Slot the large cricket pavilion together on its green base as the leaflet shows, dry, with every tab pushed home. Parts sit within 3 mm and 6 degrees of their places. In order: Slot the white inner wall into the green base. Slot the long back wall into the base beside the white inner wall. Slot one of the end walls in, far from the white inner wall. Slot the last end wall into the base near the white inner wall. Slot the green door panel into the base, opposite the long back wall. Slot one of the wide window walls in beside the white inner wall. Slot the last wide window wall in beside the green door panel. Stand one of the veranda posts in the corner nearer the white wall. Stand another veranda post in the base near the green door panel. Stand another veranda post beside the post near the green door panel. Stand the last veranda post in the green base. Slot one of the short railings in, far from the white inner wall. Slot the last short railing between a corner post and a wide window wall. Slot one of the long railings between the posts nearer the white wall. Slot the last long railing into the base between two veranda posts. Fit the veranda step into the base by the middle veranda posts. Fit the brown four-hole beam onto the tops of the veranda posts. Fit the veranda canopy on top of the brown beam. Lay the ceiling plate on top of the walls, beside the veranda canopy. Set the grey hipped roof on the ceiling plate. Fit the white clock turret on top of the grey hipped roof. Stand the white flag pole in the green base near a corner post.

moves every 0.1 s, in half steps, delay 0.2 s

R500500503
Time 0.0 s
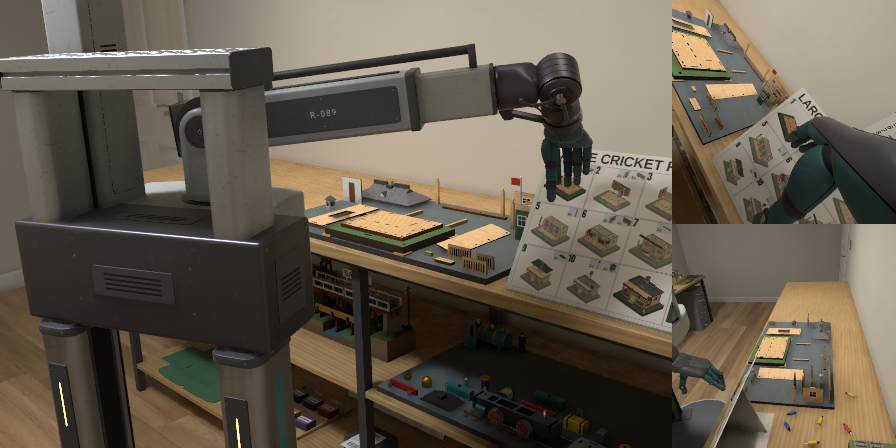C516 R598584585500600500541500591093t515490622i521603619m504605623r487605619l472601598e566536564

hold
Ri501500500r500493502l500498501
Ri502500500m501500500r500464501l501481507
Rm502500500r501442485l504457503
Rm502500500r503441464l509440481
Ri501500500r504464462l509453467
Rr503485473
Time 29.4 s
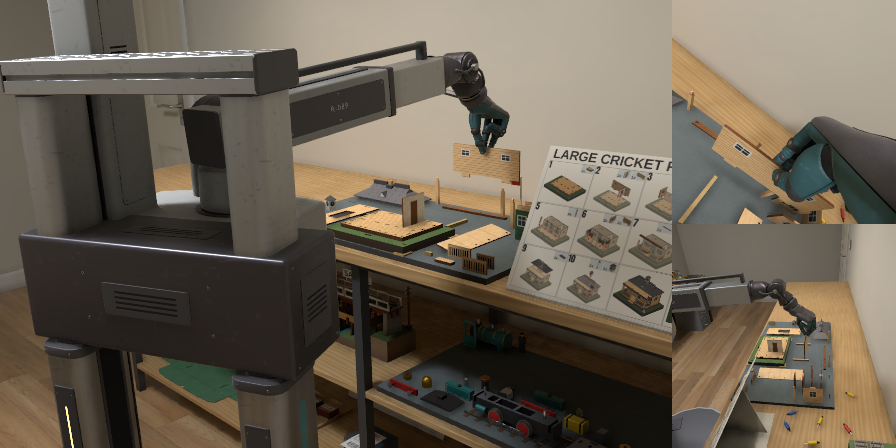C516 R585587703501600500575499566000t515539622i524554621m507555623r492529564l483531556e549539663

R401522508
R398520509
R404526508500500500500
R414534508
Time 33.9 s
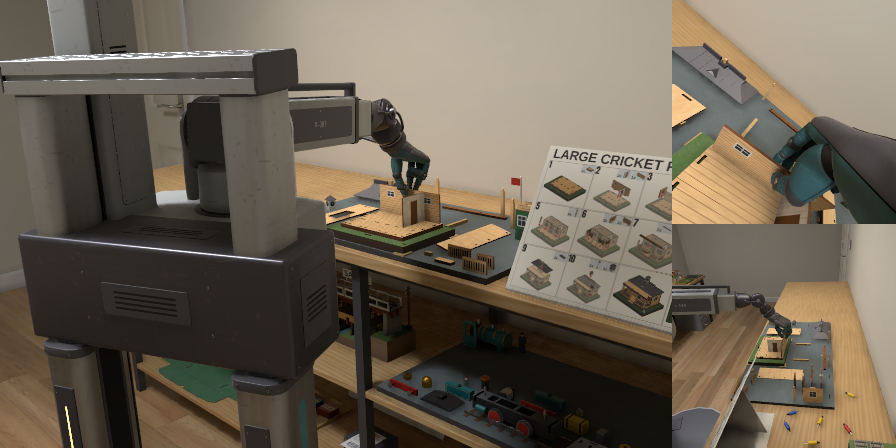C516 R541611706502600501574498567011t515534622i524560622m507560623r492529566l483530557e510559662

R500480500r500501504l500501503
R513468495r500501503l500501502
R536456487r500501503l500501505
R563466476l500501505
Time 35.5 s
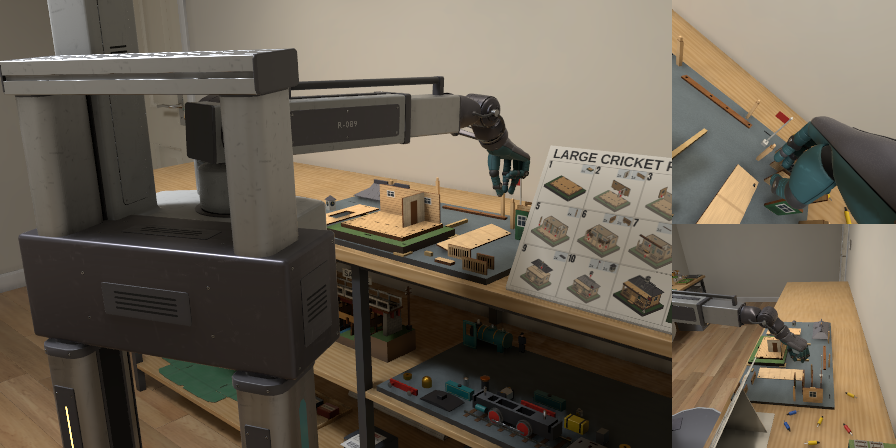C516 R598608683501600501574499567015t514532622i524562623m507563623r491532579l482532570e560557646

R524514490
R510512497
R503506500
hold
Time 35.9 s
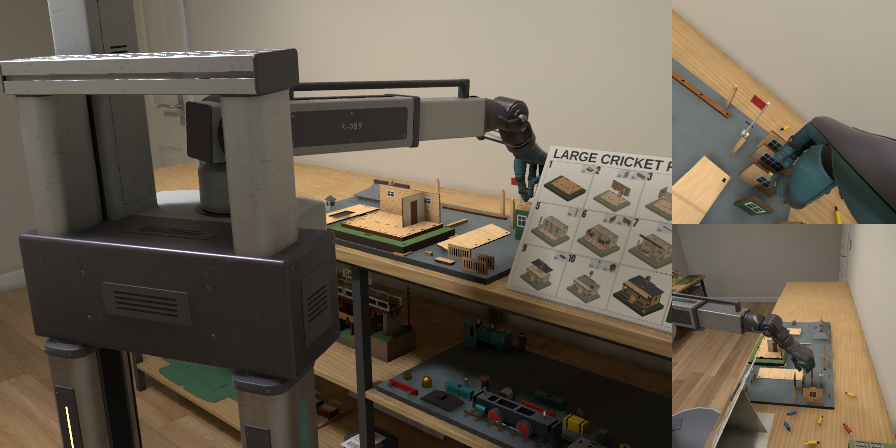C516 R609611678500600500574500567015t514532622i524562623m507563623r491532579l482532570e570558643

hold
R500500503
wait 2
R499500502
hold
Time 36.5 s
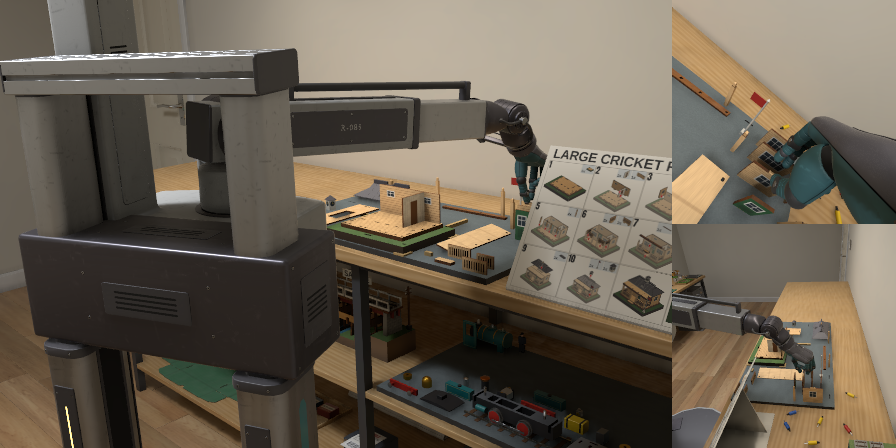C516 R610612678500600499574500567015t514532622i524562623m507563623r491532579l482532570e571559643

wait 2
R500508500
R500518500
R500524497
R500526497
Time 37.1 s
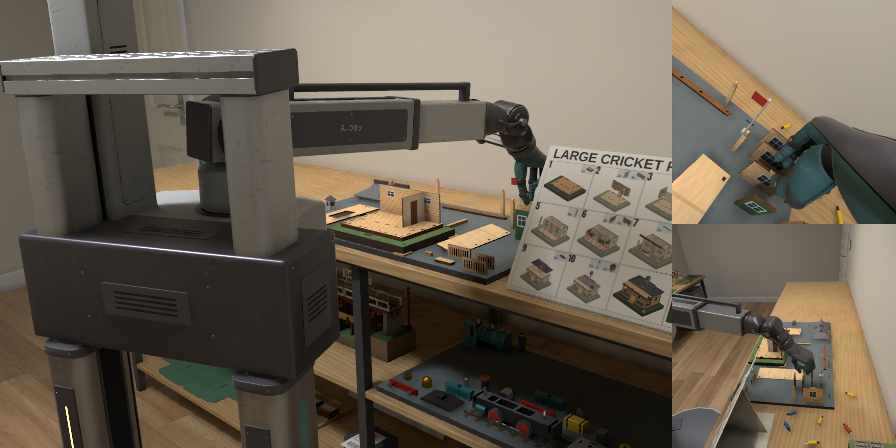C516 R610613678500600500574500567015t514532622i524562623m507563623r491532579l482532570e570560643

R500522500
R502514501
R500508500
R500504500
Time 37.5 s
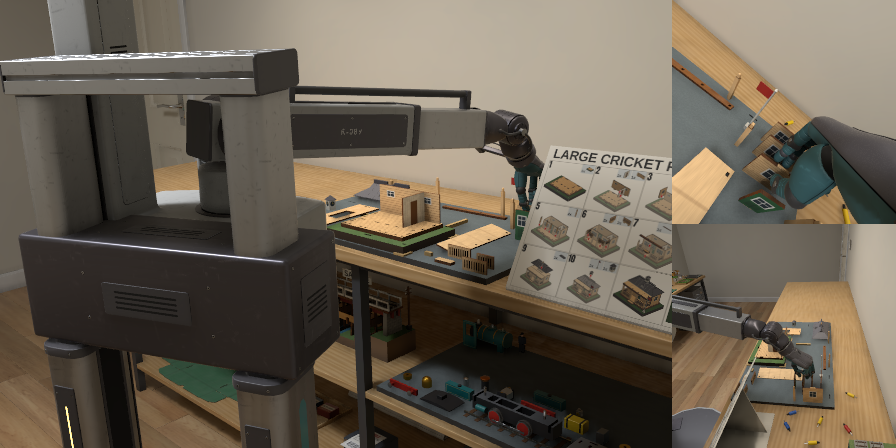C516 R609618677500600500574500567015t514532622i524562623m507563623r491532579l482532570e570564642

hold
Rt501503500i500497499m500496499
Rt501505500i500496499m500494499
Rm500494500
Rt500504500i500500501m500496500
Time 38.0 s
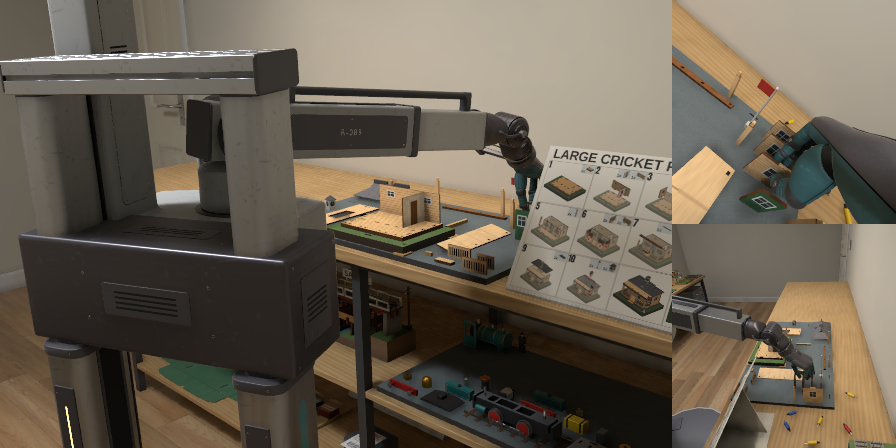C516 R609619677500600500574500567014t515533622i524561623m507562623r491532579l482532570e570565642

Rt500503500m500496500
Rt500504500i500500501m500495500
Rt500499500i500497499m499499500
Ri500495499m499501500
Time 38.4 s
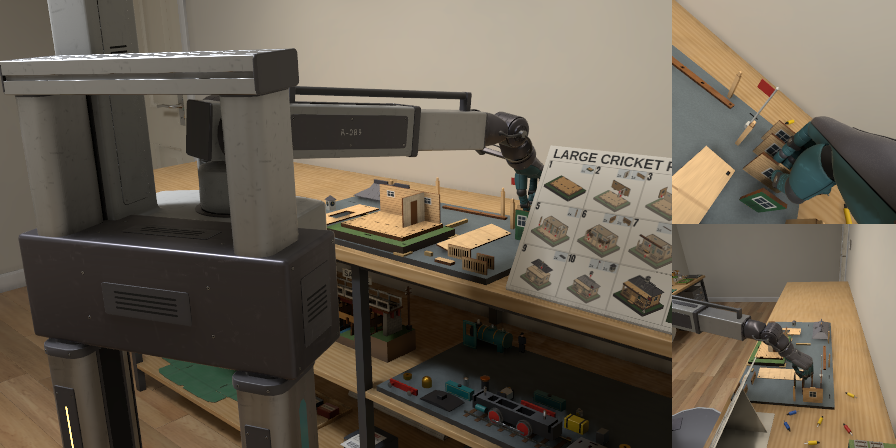C516 R609619677500600499574500567005t515538622i524560622m507556623r491532579l482532570e570565642

Ri500497499
Ri500502501
Ri500499500
Ri500496499
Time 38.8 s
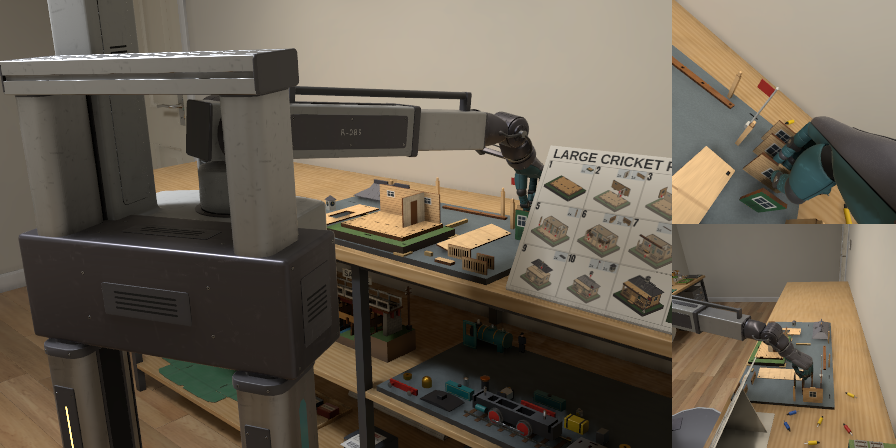C516 R609619677500600499574500567004t515537622i524556621m506556623r491532579l482532570e570565642

Rt500504499i500498500m500497499r500500499
Rt500501500i500499500m500498500
Ri500499500m500497500
Rt500504499i499496499m500498499r500499498
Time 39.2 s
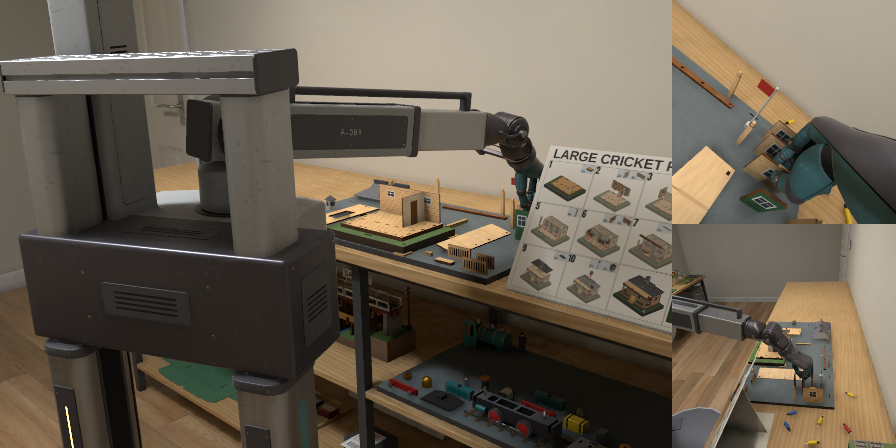C516 R609619677500600499574500567002t515538622i524555621m506555623r491532579l482532570e570565642

Rt501510496i499495498m500496497r500499496l501500497
Rt501513495i499495498m500495497l501499496
Rr500499496l502499496
Rr500499496l502499496
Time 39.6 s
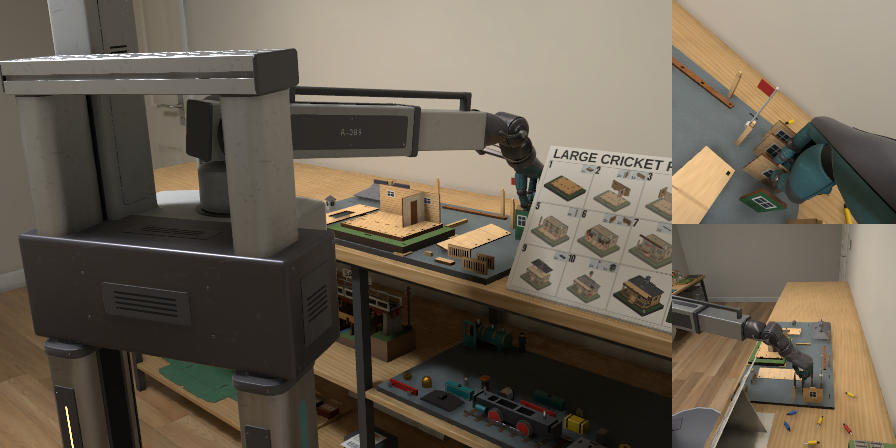C516 R609619677500600499574500567000t515538622i524553621m506554622r491531577l482532568e570565642

R500496503t501510497r500499496l501500496
R500490503t501509497r500499496l501499496
R499480502t501508497m499496498r500499496l501499496
R500468500i499496499r500499496l500500497
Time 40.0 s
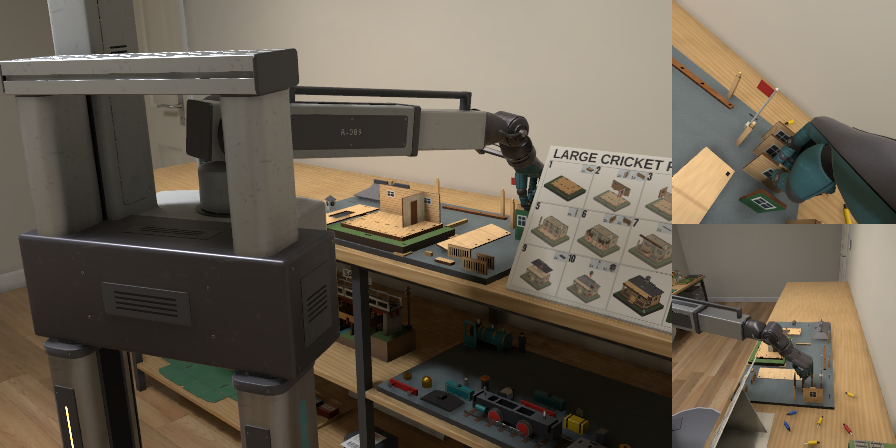C516 R610618677500600499574500567000t515539622i524554621m507554623r492530573l484531563e570565642

R500450500t501507497r500499496
R500432500r500499496l500501499
R500426503m500497499r500500496l500501499
R500436503i499497499
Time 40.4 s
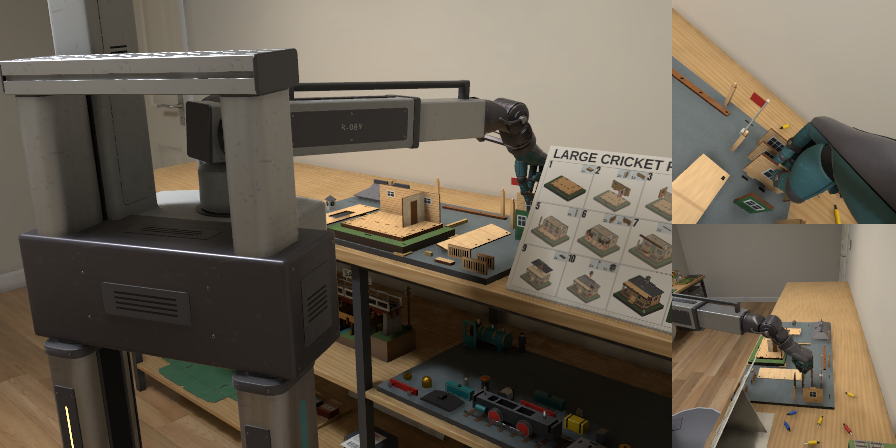C516 R609609677500600499574500567000t515538622i524553621m506554622r492529568l483530559e570559642

R500452503
R502468501r500501498l501500501
R500484500
hold
